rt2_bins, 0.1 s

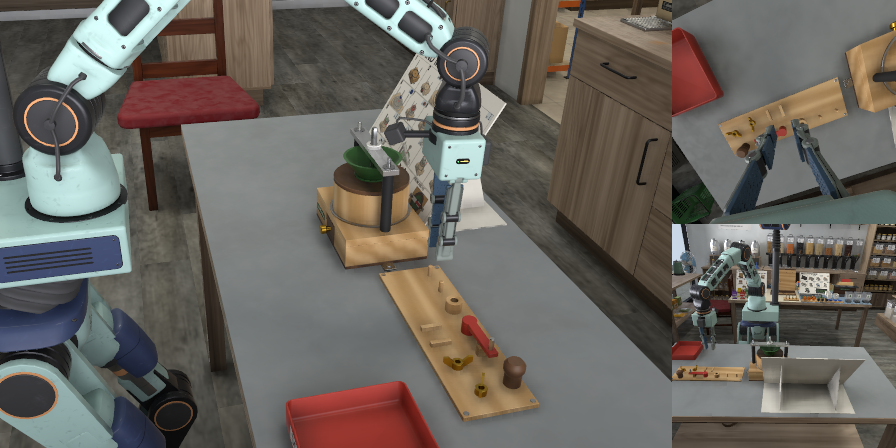R 551 -196 971, -1 1 -100, 11 99 1, 28. Base. Camera 141 -1052 1521, 24 84 -49, 96 -27 2

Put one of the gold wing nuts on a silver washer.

0 128 114 118 128 128 126 203 128 128 128
